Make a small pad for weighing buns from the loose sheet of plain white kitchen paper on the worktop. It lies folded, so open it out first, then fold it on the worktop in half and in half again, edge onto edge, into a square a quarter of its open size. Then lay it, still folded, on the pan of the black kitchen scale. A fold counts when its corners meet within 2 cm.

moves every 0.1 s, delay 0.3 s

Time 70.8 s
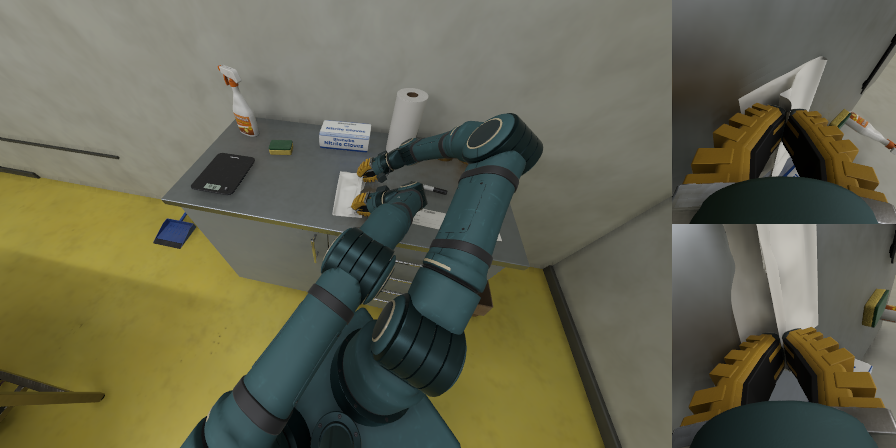C553 R527646416427566520435425509000e576564339 L520645375432563538435425510000e511583290

hold
hold
hold
hold
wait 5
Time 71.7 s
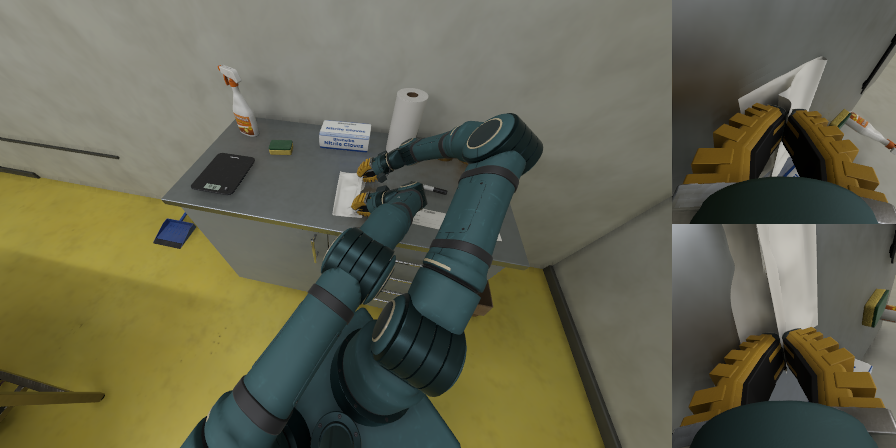C553 R527646416427566520435425509000e576564339 L520645375432563538435425510000e511583290

hold
hold
hold
hold
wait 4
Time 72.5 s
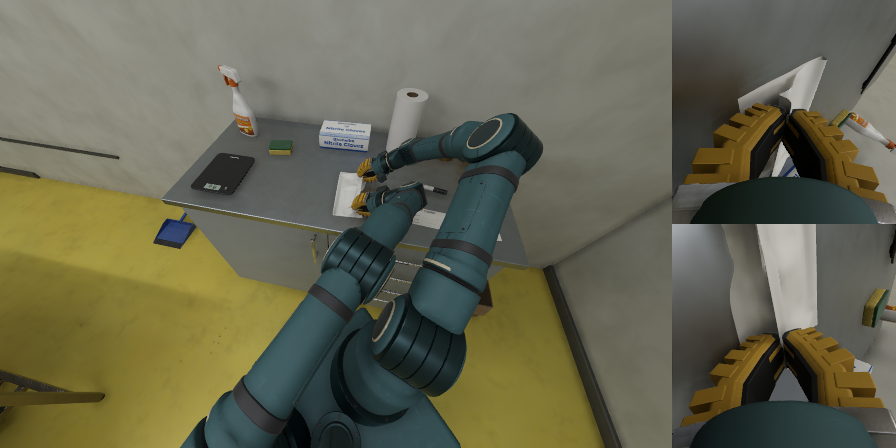C553 R527646416427566520435425509000e576564339 L520645375432563538435425510000e511583290

hold
hold
R500500500500500500514 L500500500500500500514
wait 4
L500501500
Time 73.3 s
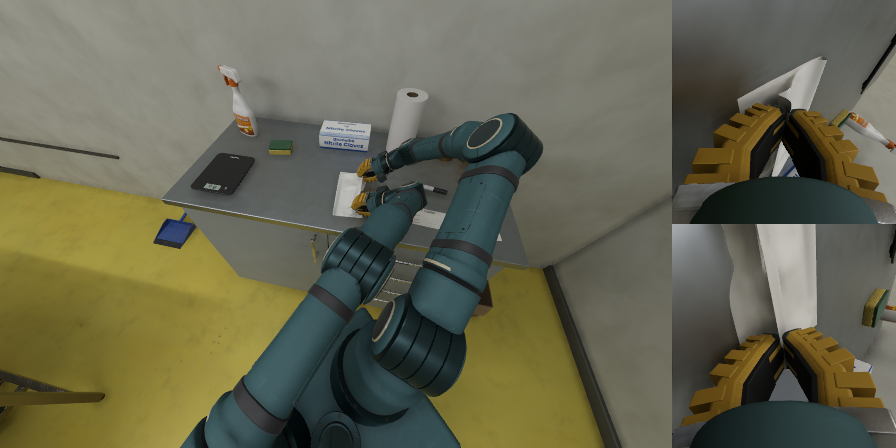C553 R527646416427566520435425509000e576564339 L520645375432563538435425510004e511583290

R502499500 L502500499
R507495499 L507496497
R511490497501498499500 L509489494500500498500
R512486496503492496500 L506478487499500491500
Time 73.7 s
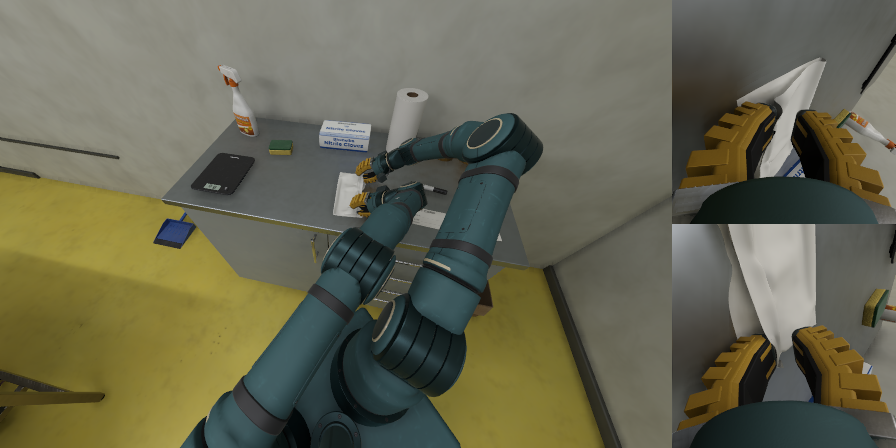C553 R527646416427566520435425509017e576564339 L520645375432563538435425510016e511583290

R508483496505485492504 L497468481498500483503
R501483497506479488500 L486461477497499477500
R497486498507476487507 L472462477496497477507
R494488497508475486500 L457465480496494480500
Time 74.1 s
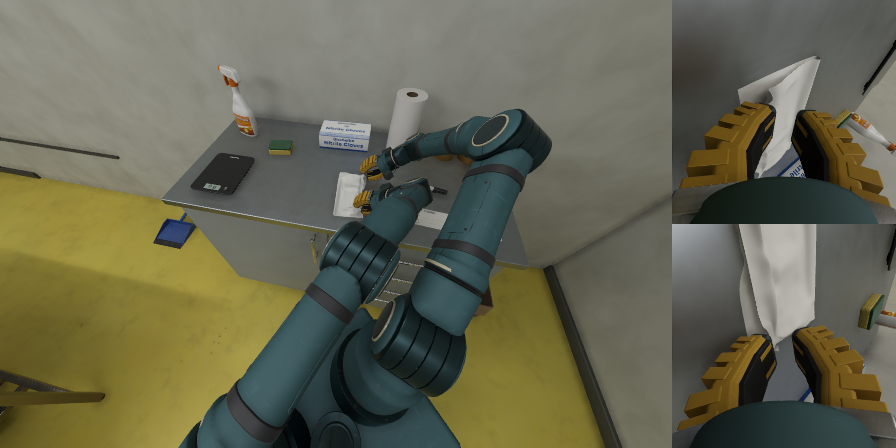C553 R531641414428568516432427502017e576561337 L522639371438569537429431510017e510576288

R494490495508475486500 L446471484497491485500
R493492493508475486500 L440474487497489490500
R494494491508475486505 L437475488497489492504
R493497489508475486500 L434476489497489492500
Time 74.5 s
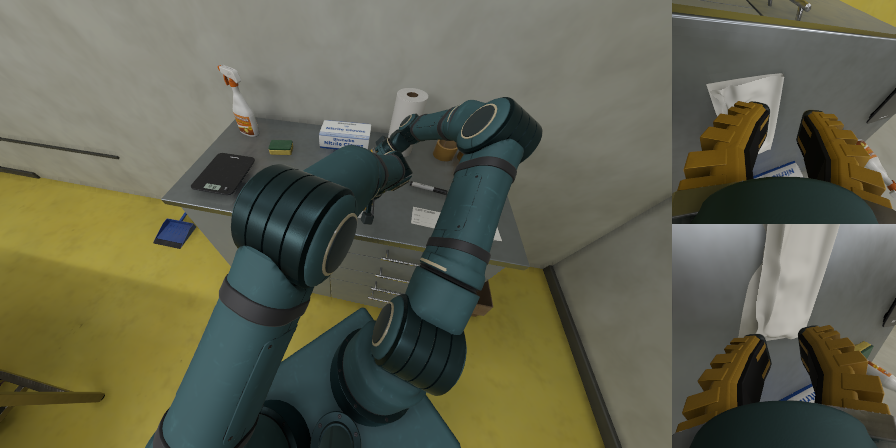C553 R530635413440580501424443469026e570557338 L509624362460586531411455508026e493546282

R491498486508475487500 L434476488497488492500
R491499485508474486500 L435476488497488493500
R492500486508475486504 L437477489497489493504
R492500486508475486500 L436476489497489492500
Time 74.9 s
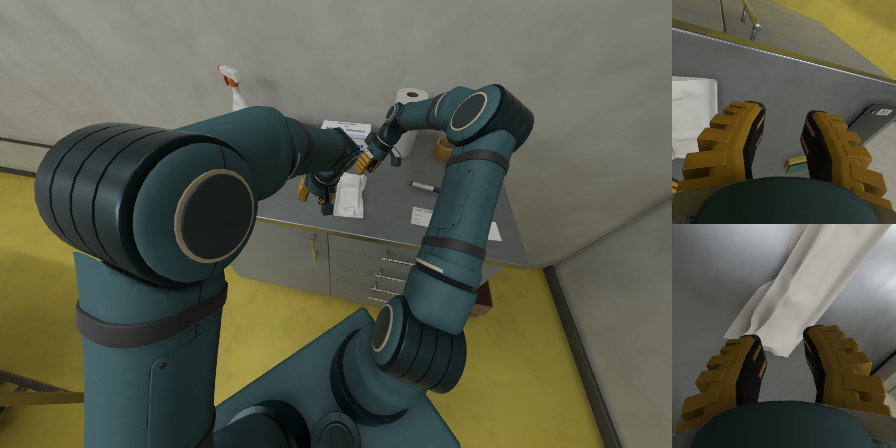C553 R527633409458591492432463436033e564553339 L482613356467592522406468495032e473531277

R491500486508475487500 L436477489497489492500
R491500486508475486500 L436476488497489493500
R492500487508477487503 L437476489497489493504
R493500489506482490500 L436476489497489492500
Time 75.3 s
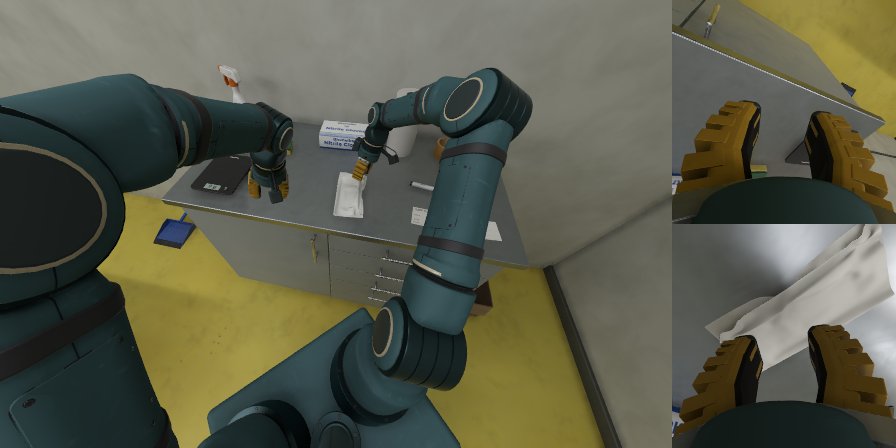C553 R523633403480598492456484412040e558546336 L455603351475596514404478480038e454524269

R496500493504488493500 L436477489497489492500
R498500497 L436477489498489493500
L437477489498489493504
R500500500500500500500 L438476488497489493500
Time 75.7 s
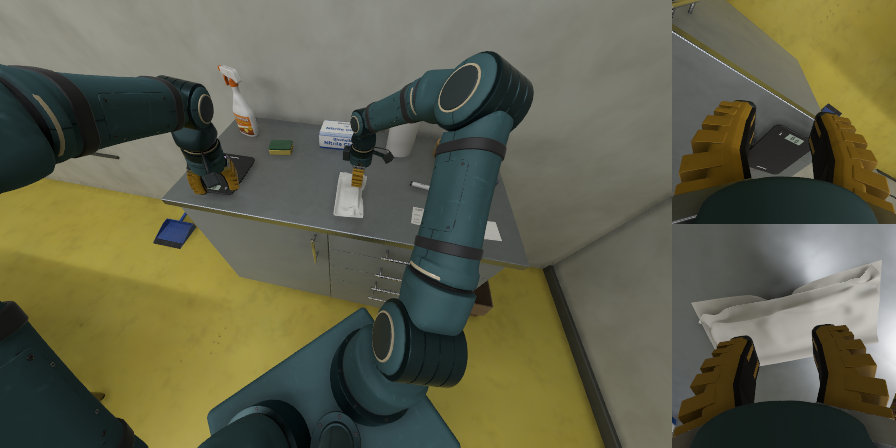C553 R520633398498600499483499402045e553541333 L428593346485599507407488465045e439522262

L440478489497489493500
L453484492498492494500
L468489495499495496500
L486494497
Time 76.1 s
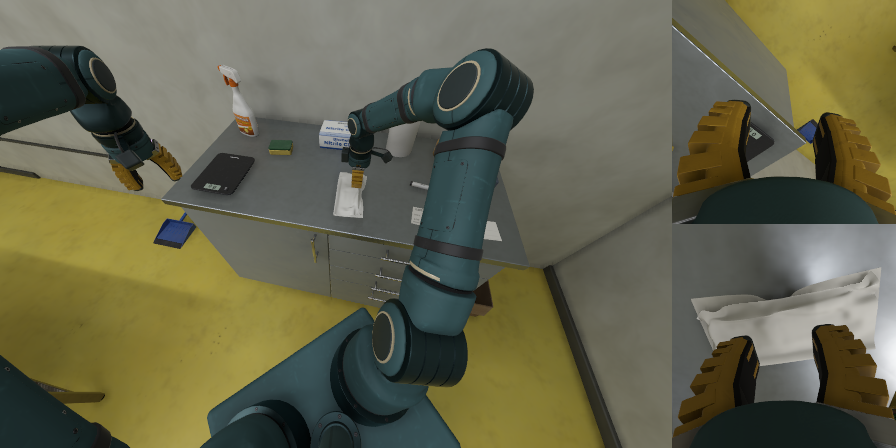C553 R520633397500600500486500401045e552540333 L402583341495600501413496451051e428524259

L497499499500499500500
L501500500
hold
hold
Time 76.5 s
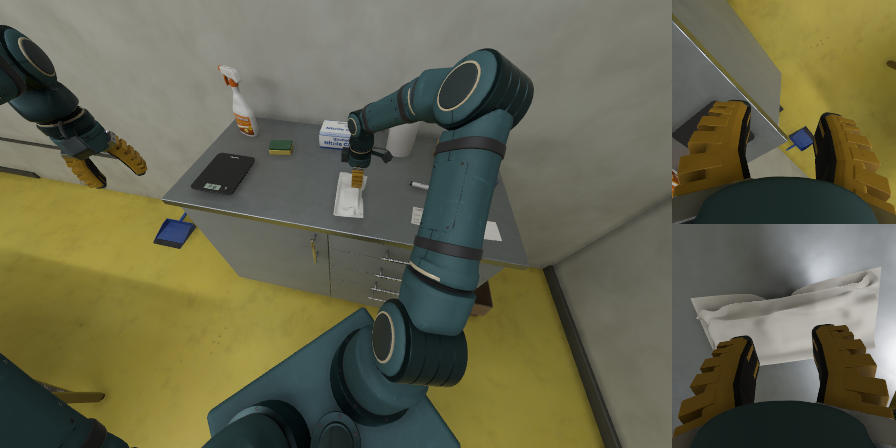C553 R520633397500600500486500401045e552540333 L390579339500600500416500445051e422527261

R499502505500508500495
R498504510500518500500
R497507515500526500500
R497509518500531500500
R497509519501534499500
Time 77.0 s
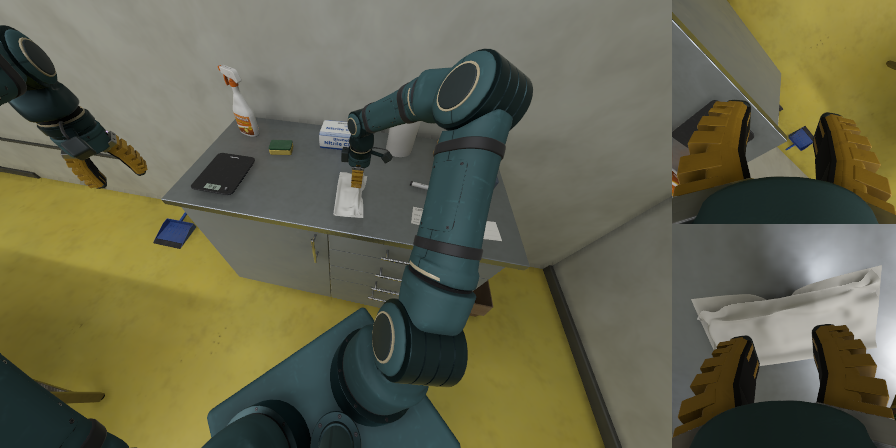C553 R520633398500600500481500402045e552540334 L390579339500600500416500445051e422527261

R497508519501535499488
R496508519501535500500
R496509519500535500493
R496509520500535500500e488517512
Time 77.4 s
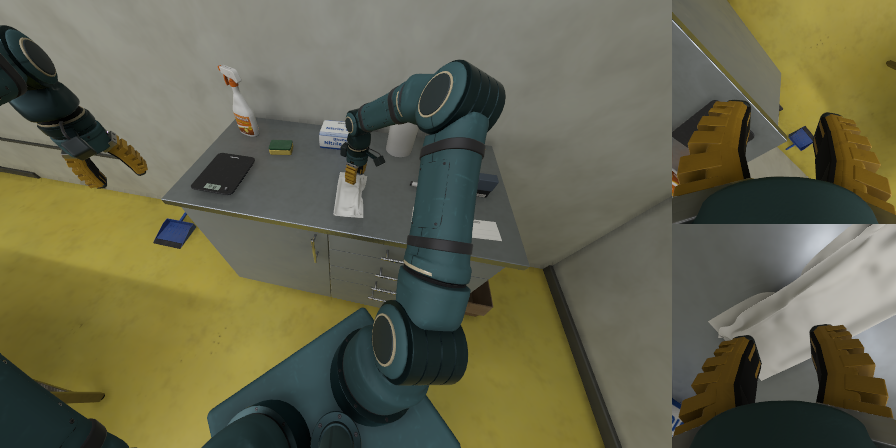C553 R518637405501600500442500419042e547545338 L391579339500600500416500445051e422527260

R497509519501533499496e489517512
R497514516501529499500
R497518512501522500500
R499519507500513500500
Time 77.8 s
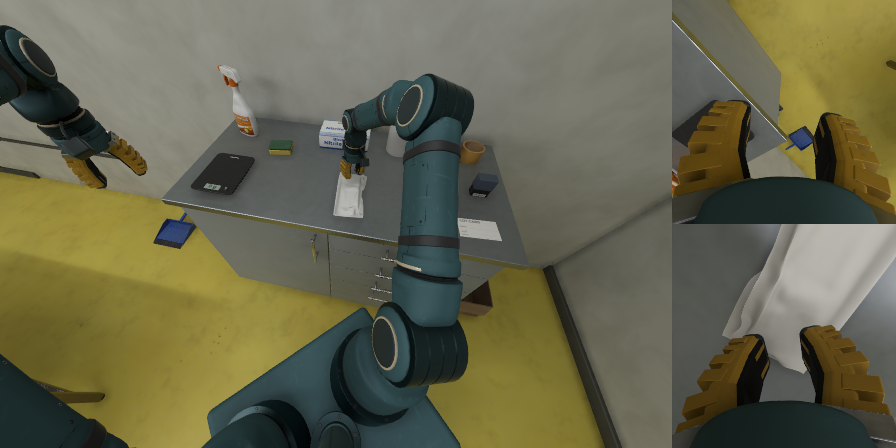C553 R517640413501600500409501458028e541551343 L391579339500600500416500445051e422527260

R500516502
R500511500 L500500500
R501506500501499500506
hold
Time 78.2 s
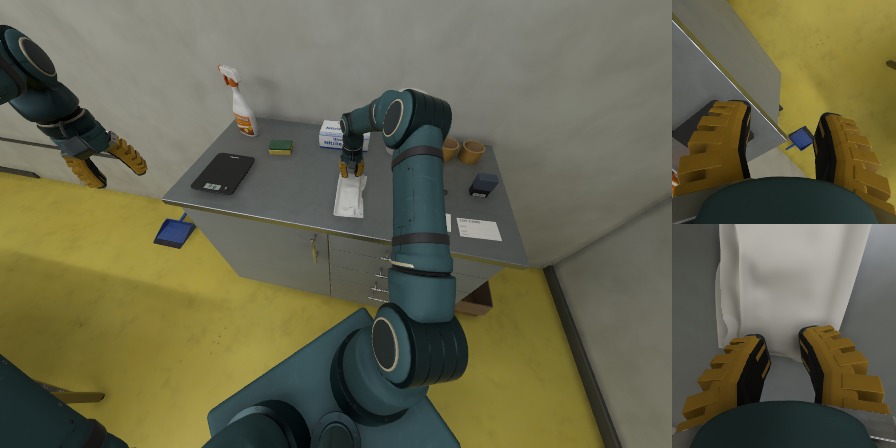C553 R516647418502600500401502490027e537558347 L391579339500600500416500445051e422527260

R500501500500500500500
hold
hold
hold
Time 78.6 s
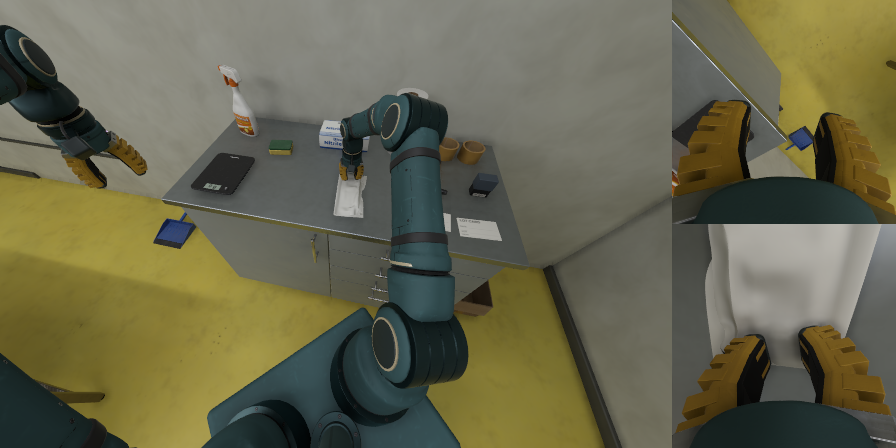C553 R516650419502600501401502490027e537559348 L390579339500600500416500445051e422527261

hold
R500501500500500500496
hold
hold
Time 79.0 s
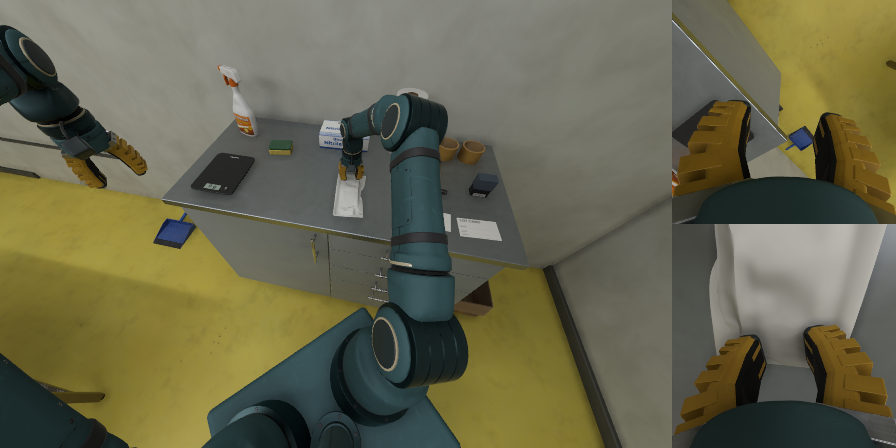C553 R516650419502600500401502490034e537559348 L390579339500600500416500445051e422527261

hold
hold
R501501500500500500508
R503501500
R504501500500500499516
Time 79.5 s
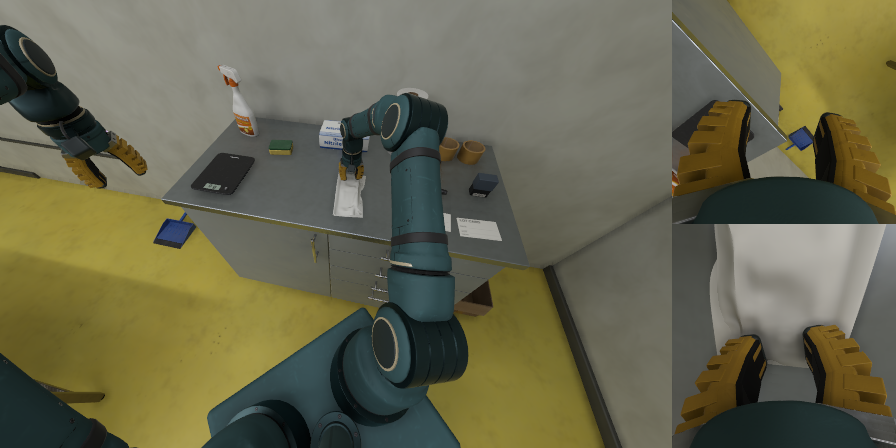C553 R516650419501600500400501490033e537559348 L391579339500600500416500445051e422527261

R505501500
R505501500500500500524
R506501501
R505500501500500500507
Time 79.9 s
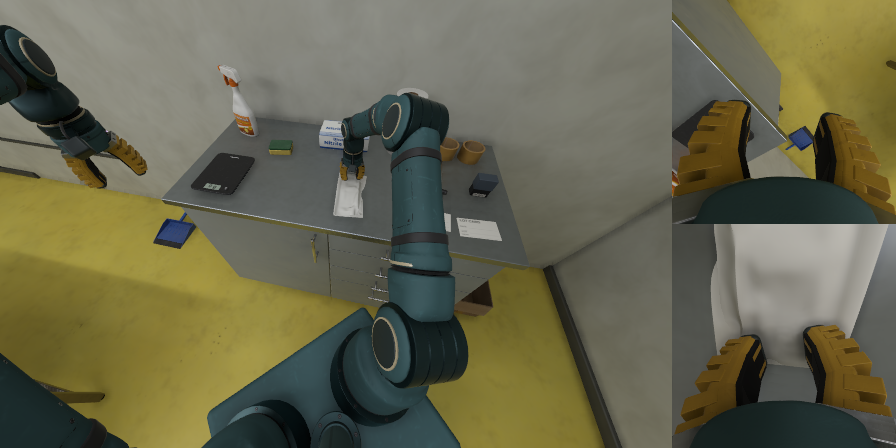C553 R517650419502600500400502490035e537559348 L390579339500600500416500445051e422527261

R505501501
R505501501
R505501500
R504500500
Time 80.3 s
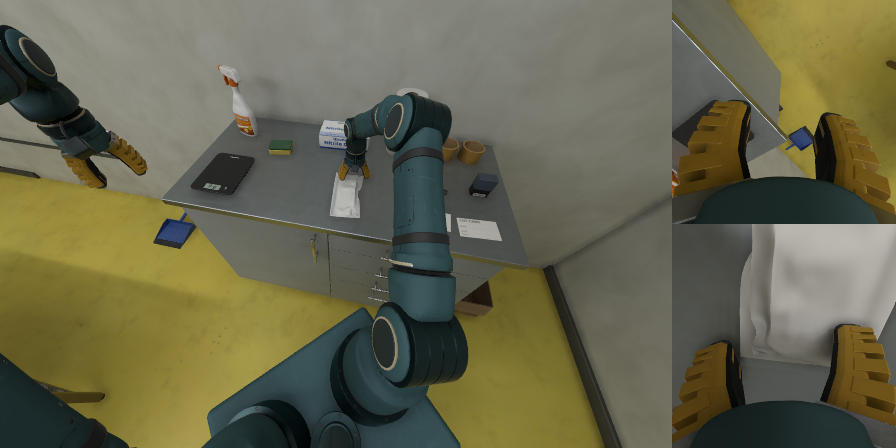C553 R519650419502600500400502490068e538559348 L390579339500600500416500445051e422527261

R503495500
R503488500500498500495
R502481497500492500500
R502479493500484500489
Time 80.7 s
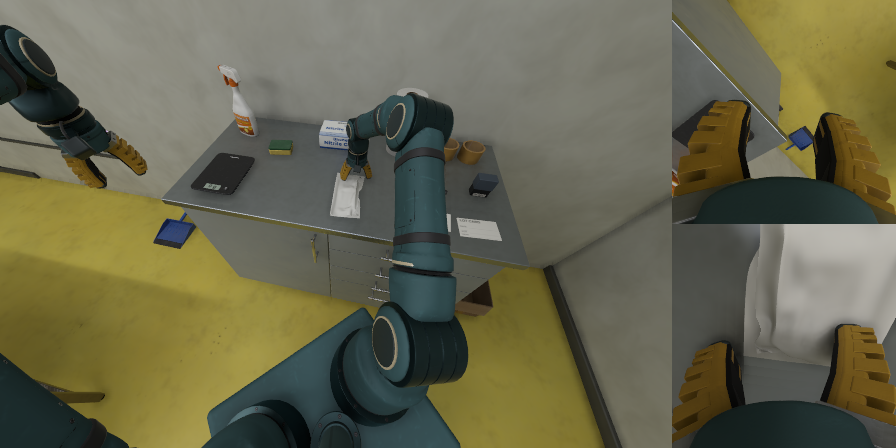C553 R521650419502600500400502490068e539559348 L390579339500600500416500445051e422527261

R501484489499475500500
R501490487499468500492
R501493486500465500500
R500493485500464501492
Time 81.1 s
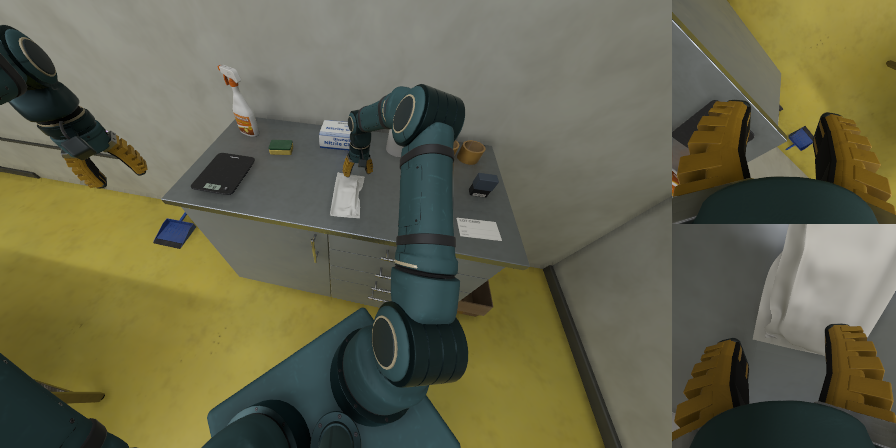C553 R522642417502600501403502474059e541555346 L391579339500600500416500445051e422527261

R500492484499463501500
R500492486499464500491
R500493486499465500500
R500494486500466501495
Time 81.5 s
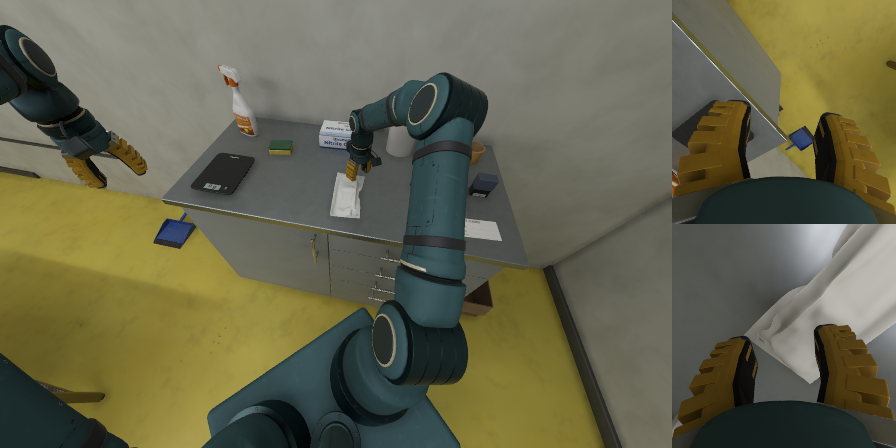C553 R522639411501600501429501430047e546549342 L390579339500600500416500445051e422527261

R501495488500472501500
R501496491500479500500
R500498495499488500500
R500499499
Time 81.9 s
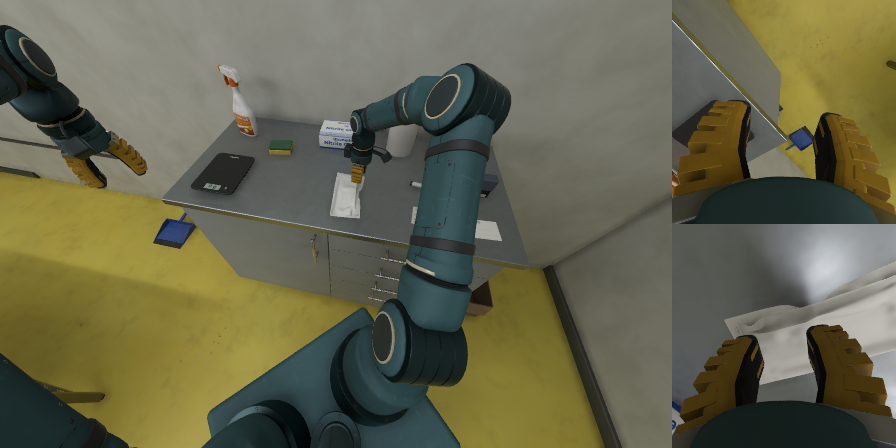C553 R522636405500600501472501404038e551545338 L391579339500600500416500445051e422527261

hold
hold
R498503504500510500494
R497505509500519500489
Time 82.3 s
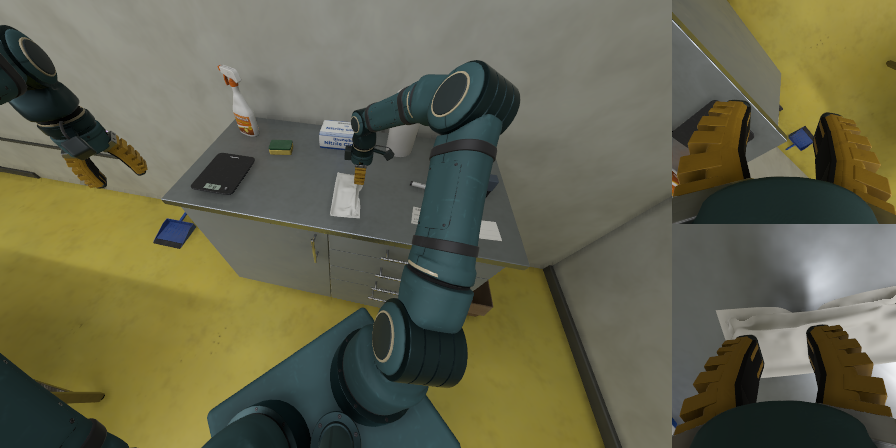C553 R522635403500600500486500401038e552544336 L390579339500600500416500445051e422527261

R495507514500528500500
R494508516501534499484
R495510517500537499500
R495510517500537500493e489515512
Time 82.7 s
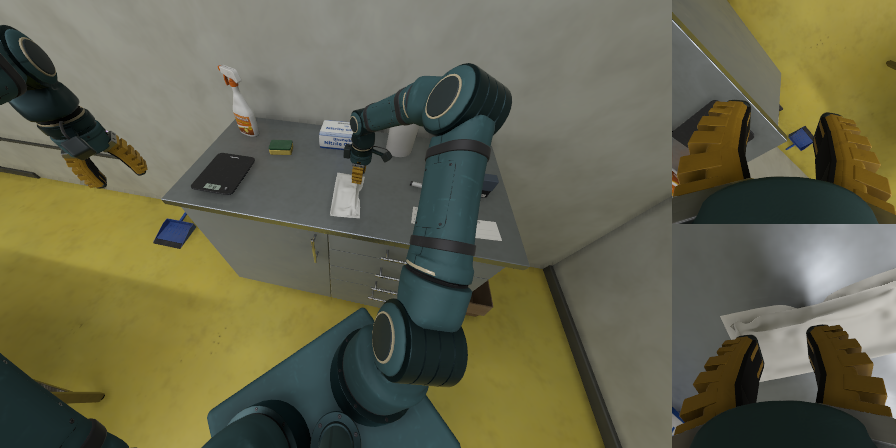C553 R522637406500600500468500405036e551545338 L390579339500600500416500445051e422527261

R495512517501535500500
R495515515501532500500
R496518509500520500500
R499519503500508500500
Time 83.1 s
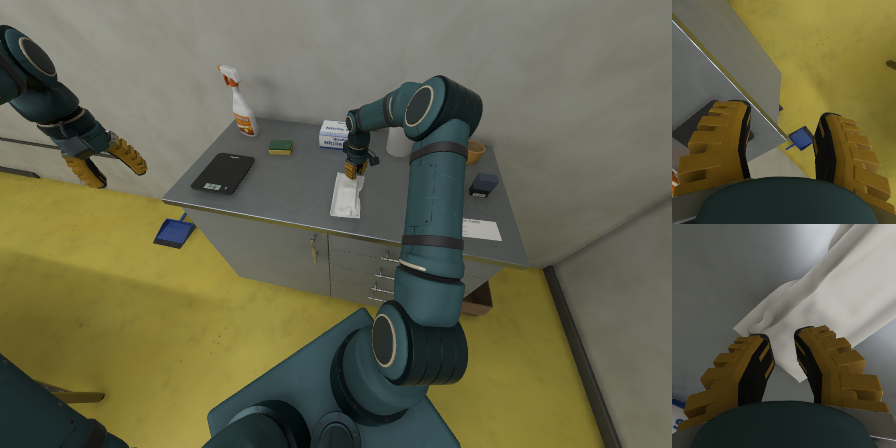C553 R519641413500600500424500435020e545551343 L391579339500600500416500445051e422527260

R501514501
R500507500
hold
R500501500500500500496
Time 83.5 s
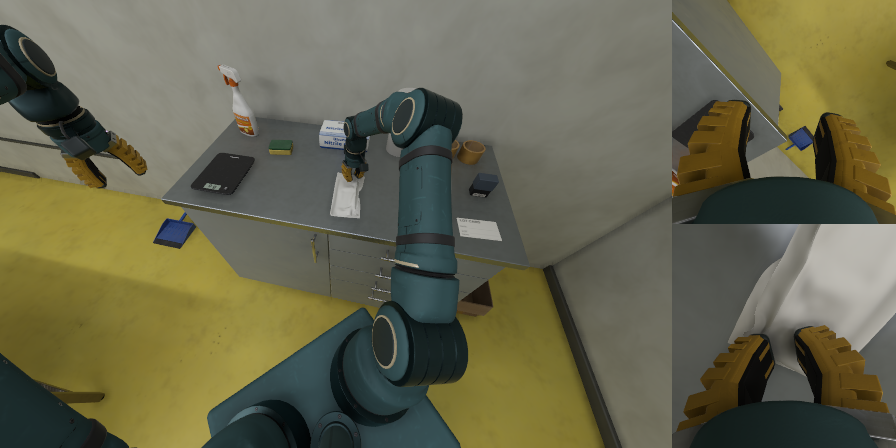C553 R518648416500600500411500455020e541557347 L390579339500600500416500445051e422527260

hold
hold
hold
hold
hold
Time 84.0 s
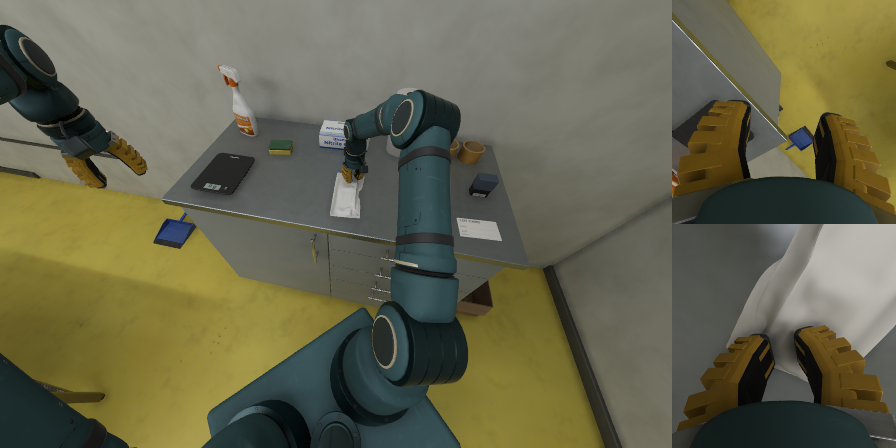C553 R518649416500600500411500455020e541558347 L390579339500600500416500445051e422527261

R500502500
R500505500500500500496
R500507500500500500508
R500507499500500500490
R501506500500500500505
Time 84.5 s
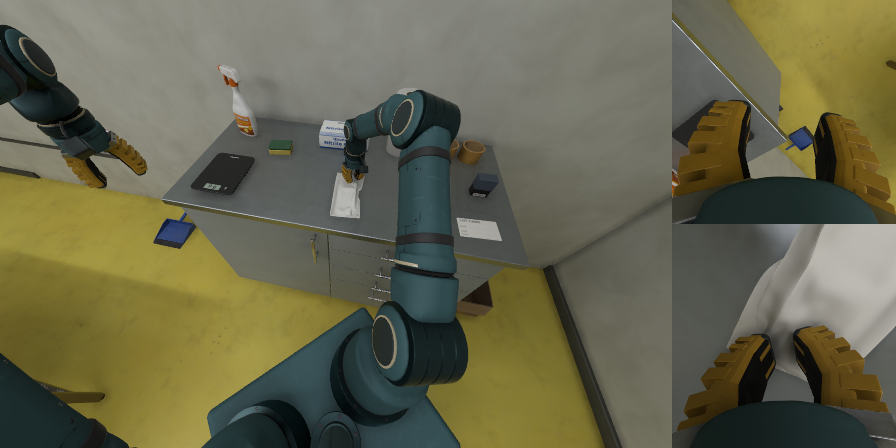C553 R518650416500600500411500455018e541558347 L391579339500600500416500445051e422527261

R503505501
R504505501499500500510
R504505502
R503504501500500500519
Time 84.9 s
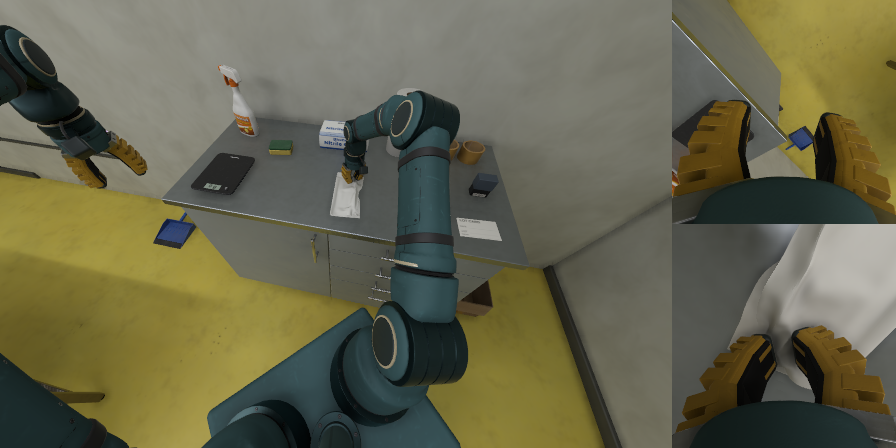C553 R518650417500600501411500455017e541558348 L391579339500600500416500445051e422527261

R503505501
R504505501500500500505
R504505501
R504505501499500499504
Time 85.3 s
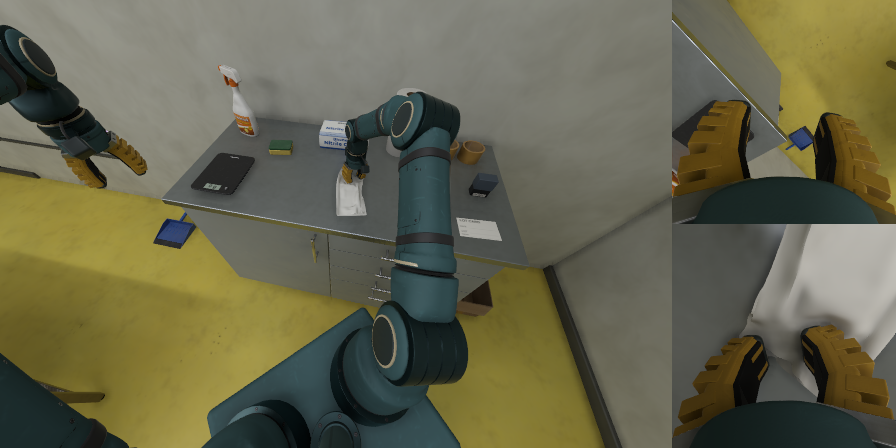C553 R519650417500600501411500455033e542558348 L390579339500600500416500445051e422527261

R504506501
R503506501500500500504
R504506501
R503505501
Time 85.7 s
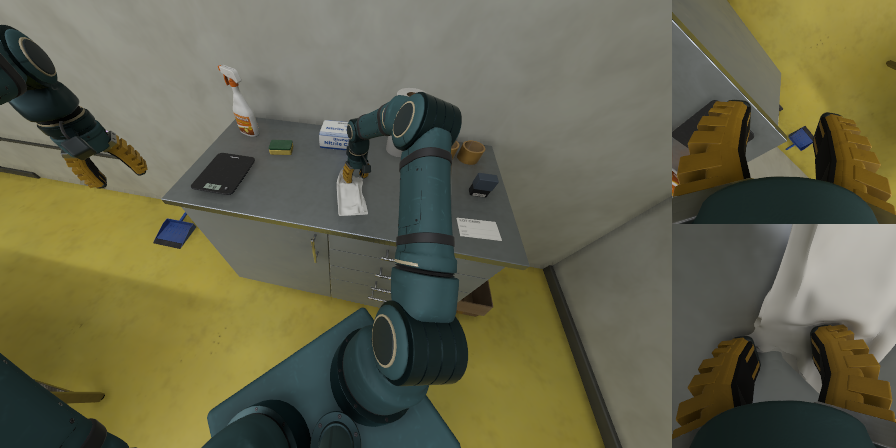C553 R521650418500600501411501455046e542559348 L390579339500600500416500445051e422527261

hold
hold
hold
hold
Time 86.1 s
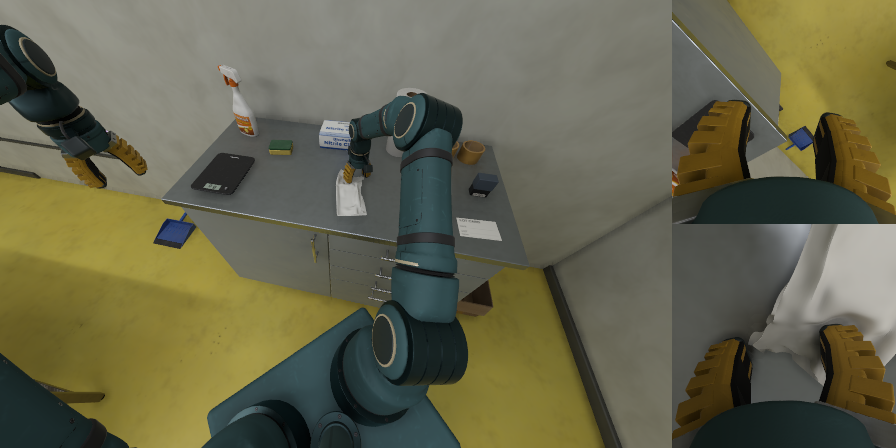C553 R522650418500600501411500455055e543559348 L390579339500600500416500445051e422527261

hold
hold
hold
hold
hold
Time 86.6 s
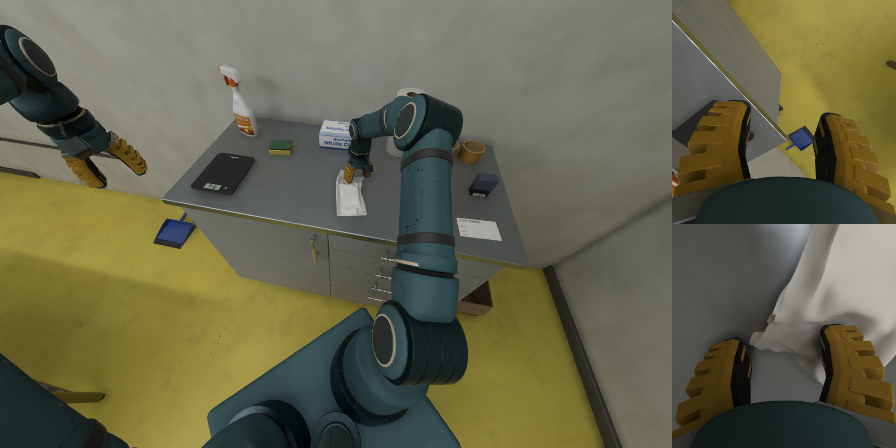C553 R522650418499600500411500455055e543559348 L390579339500600500416500445051e422527261

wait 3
R500499500
R500492499500499499500
R500483496500494499500
R500478491500488499495
R499480485500479500500
R499486479500471500492
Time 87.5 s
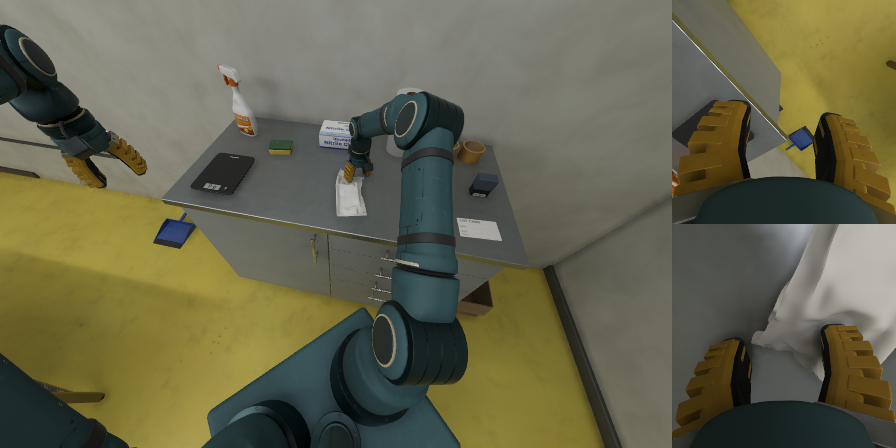C553 R522648418500600500411500454055e543558347 L391579339500600500416500445051e422527260

R500489476500467500500
R500489476500467500494
R499489476499466500500
R499489477499467500496
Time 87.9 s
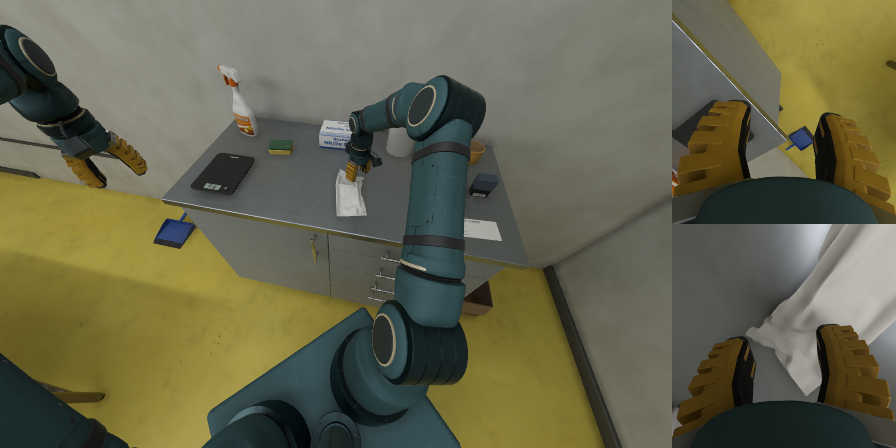C553 R522640411500600501432501427049e546551342 L390579339500600500416500445051e422527261

R499491481499473500500
R500494486500481500500
R500497492500490500500
hold
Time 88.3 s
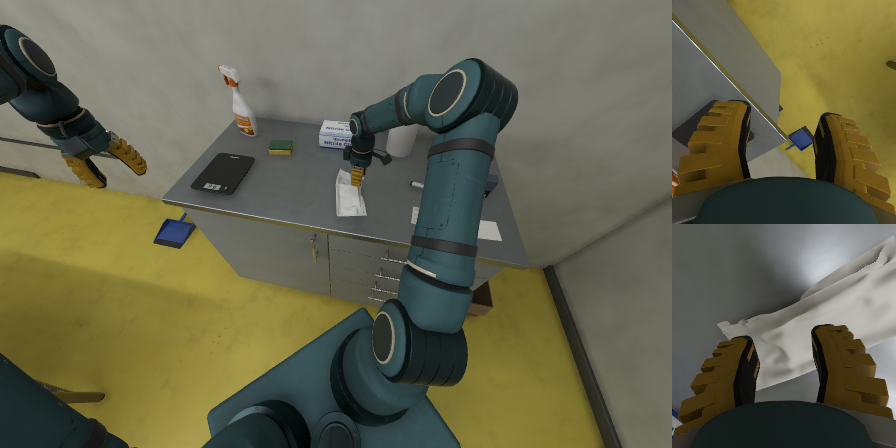C553 R522636401500600500473500404044e551543336 L390579339500600500416500445051e422527261

hold
hold
R495503505500499500504
R489506510500498500513
R483509516
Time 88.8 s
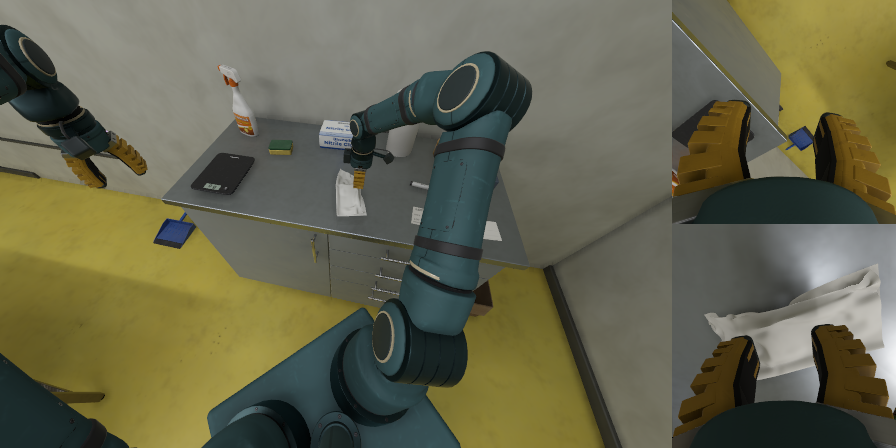C553 R522635398500600500486500401044e553541334 L391579339500600500416500445051e422527261

R480511519500498500516
R479512520500498500500
R480512519500498500503
R484514516500498500500
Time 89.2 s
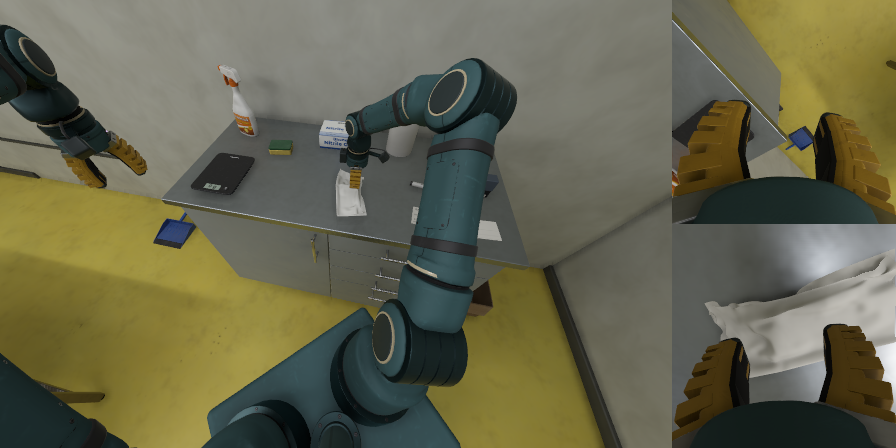C553 R517637402500600500487500401059e550544337 L390579339500600500416500445051e422527261

R488517511
R493518506
R497517502
R500514501
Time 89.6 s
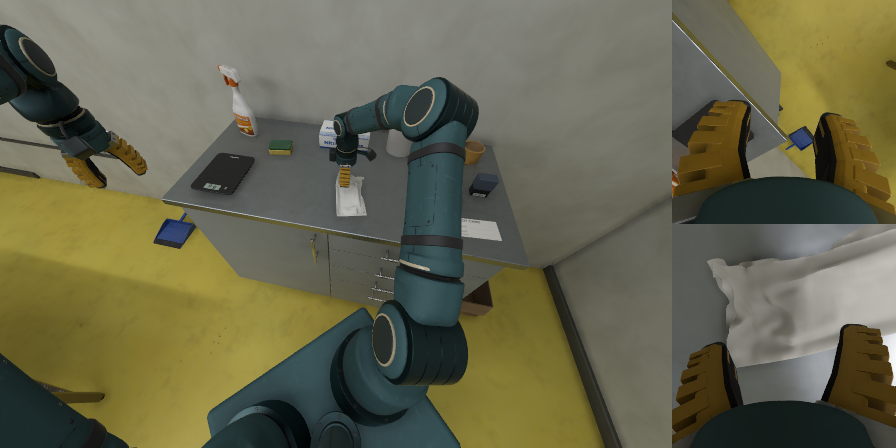C553 R509642410500600500490500400072e544553344 L391579339500600500416500445051e422527261

R501509500
R500505500
hold
hold
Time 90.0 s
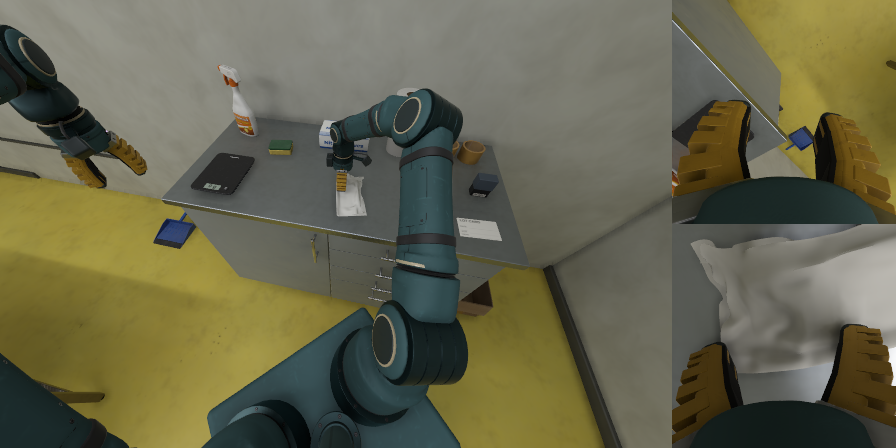C553 R507649411500600500491500400072e542558347 L390579339500600500416500445051e422527261

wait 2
R500501500
R500504500
R500506500
R500500500
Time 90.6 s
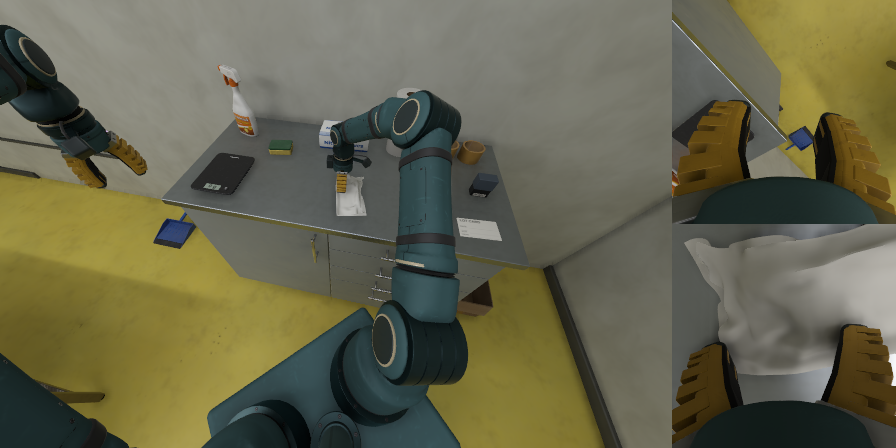C553 R507650411500600500491500400072e542558347 L390579339500600500416500445051e422527261

R500500500500500500497
hold
hold
hold
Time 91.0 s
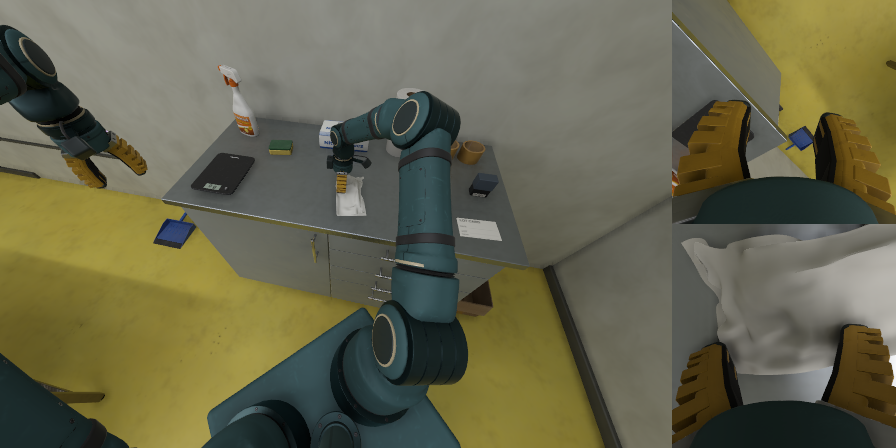C553 R507651411500600500491500400072e542559348 L390579339500600500416500445051e422527261

hold
hold
R499501498
R497501495500501500500
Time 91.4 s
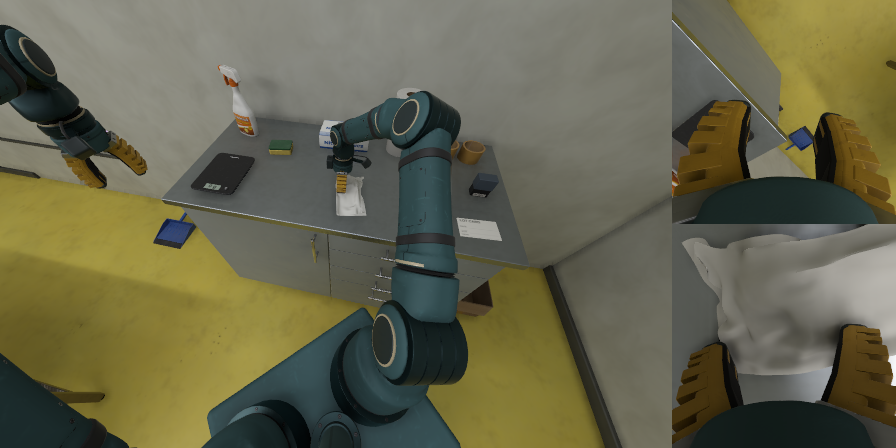C553 R507651411500600500491500400072e542559348 L390579339500600500416500445051e422527261

R495501492500503500500
R493501490500504500500
R491501489500504500500
R491501489500504500500
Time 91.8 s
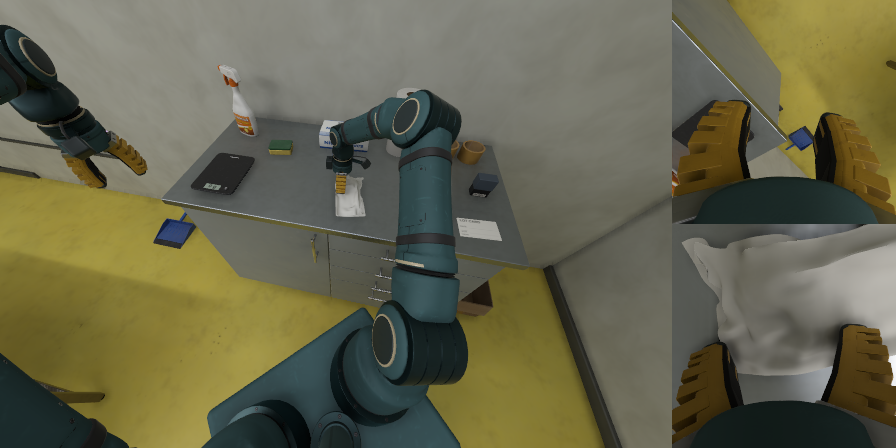C553 R507651410500600500490500401072e542558347 L390579339500600500416500445051e422527261

R491501488500504500500
R490501487500505500500
R489501486500505500500
R490501487500505500500
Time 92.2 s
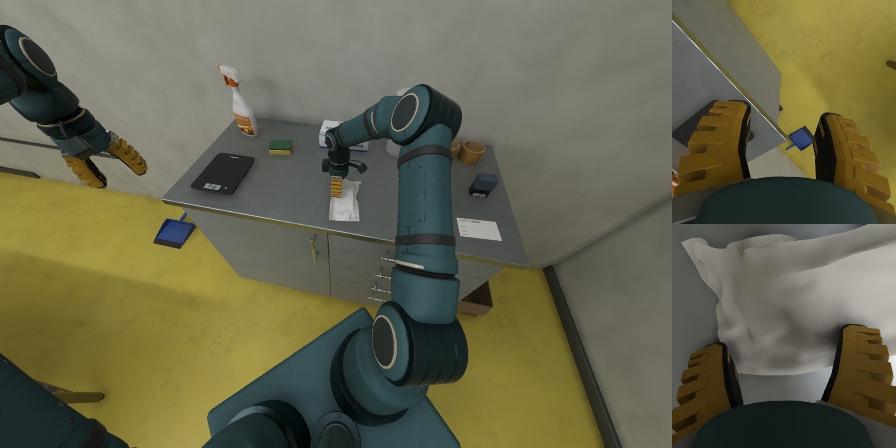C553 R503651406500600500484500401072e540555346 L391579339500600500416500445051e422527261

R490501487500505500500
R491501487500504500500
R491501488500504500500
R491501489500504500500
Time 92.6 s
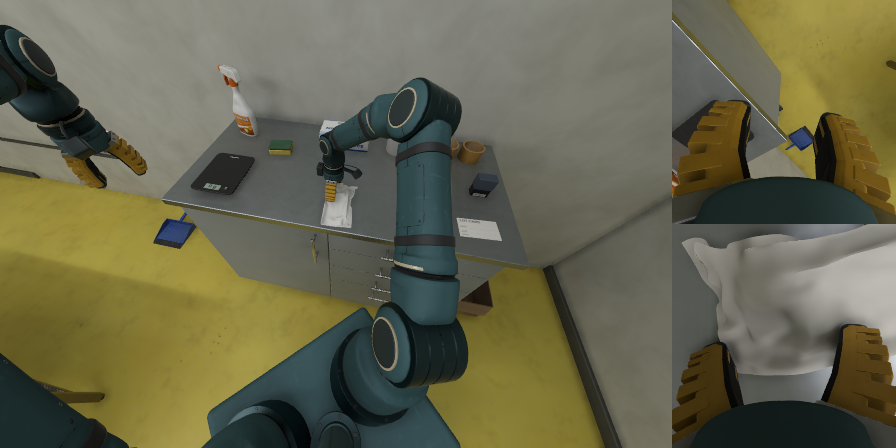C553 R499651400500600500477500403072e538552344 L390579339500600500416500445051e422527261

R492501491500504500500
R494501492500503500500
R496501494
hold
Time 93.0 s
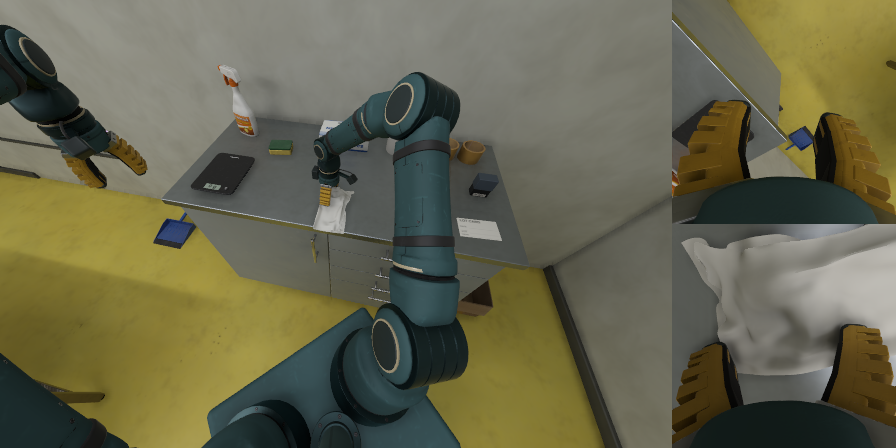C553 R495651395500600500471500404072e536550343 L390579339500600500416500445051e422527261

hold
R500500501
R500494501
R500487500500500500497
